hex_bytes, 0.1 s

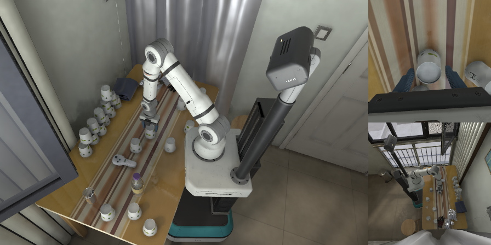R -99 1222 901, 1 100 0, 96 -1 -30, 69. Base. Camera 1297, 7 79 61, 100 -9 0

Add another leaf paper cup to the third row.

7FF80283C80080080067D800800800
